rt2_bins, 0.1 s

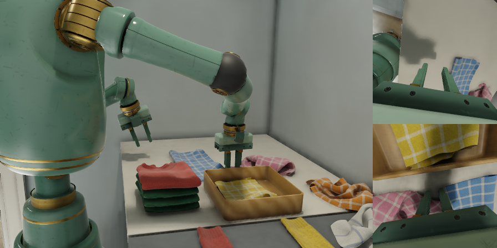R 491 -246 824, 0 0 -100, -94 34 0, 22. L 344 68 870, 33 -3 -94, 86 -39 32, 36. Base. Camera -233 -977 1222, 58 78 -24, 81 -59 1

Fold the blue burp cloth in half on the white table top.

0 130 127 133 128 128 128 204 128 128 128 128 128 128 171 128 128 128
